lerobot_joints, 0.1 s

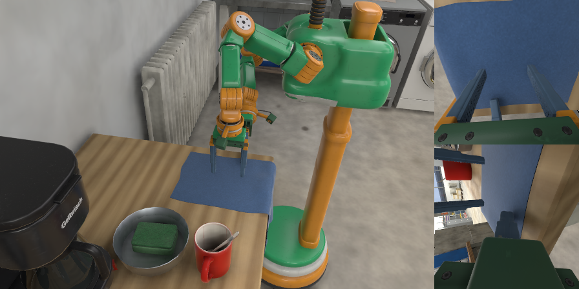R joints 67 -22 -110 72 -129 14 -67, 215 309 866, -8 87 -49, 4 -49 -87, 0. L joints 120 5 116 111 68 55 -12, 249 393 891, 0 1 -100, 100 0 0, 70. Torso joints 770. Camera 145 1094 1516, 15 -78 -60, -98 -20 1
{"right_j1.pos": 66.5, "right_j2.pos": -21.5, "right_j3.pos": -110.4, "right_j4.pos": 72.4, "right_j5.pos": -128.7, "right_j6.pos": 13.5, "right_j7.pos": -67.1, "right_grip.pos": 0, "left_j1.pos": 120.1, "left_j2.pos": 4.6, "left_j3.pos": 116.0, "left_j4.pos": 111.4, "left_j5.pos": 67.9, "left_j6.pos": 55.0, "left_j7.pos": -11.7, "left_grip.pos": 87, "t1.pos": 769.6}

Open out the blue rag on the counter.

{"right_j1.pos": 66.9, "right_j2.pos": -22.2, "right_j3.pos": -111.3, "right_j4.pos": 71.6, "right_j5.pos": -127.7, "right_j6.pos": 13.4, "right_j7.pos": -67.3, "right_grip.pos": 0, "left_j1.pos": 120.0, "left_j2.pos": 4.7, "left_j3.pos": 116.0, "left_j4.pos": 111.2, "left_j5.pos": 67.7, "left_j6.pos": 55.1, "left_j7.pos": -11.6, "left_grip.pos": 87, "t1.pos": 769.2}
